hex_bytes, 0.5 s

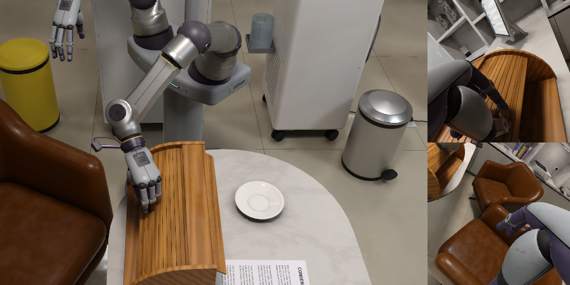R -375 930 1396, 0 100 0, -20 0 -98, 106, tips 16 -12 136, 28 115 137, 6 116 138, -18 116 134. L -113 1080 892, 12 96 -27, -51 29 81, 0, tips 16 -37 136, 23 -63 138, 5 -32 79, -11 -28 71. Camera 1228, 4 68 73, 100 -6 0

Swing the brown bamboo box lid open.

80080080080080080000080080080080080080080080080080080080072376E77974F8EC771FEB800800800800800800800800800800800800
